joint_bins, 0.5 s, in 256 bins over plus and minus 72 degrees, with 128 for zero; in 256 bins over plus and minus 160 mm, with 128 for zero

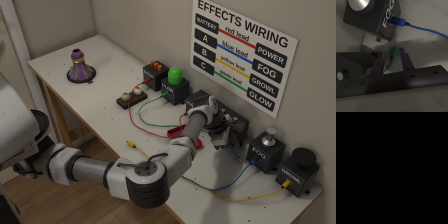R joints 70 101 -97 100 -111 73 96, 809 -257 51, 38 -35 -85, -83 -53 -15, 38. Torso joints 505. Base. Camera 130 -705 923, 48 57 -67, 76 -65 -1

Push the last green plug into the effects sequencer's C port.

126 124 124 127 123 126 131 0 128 128 128 128
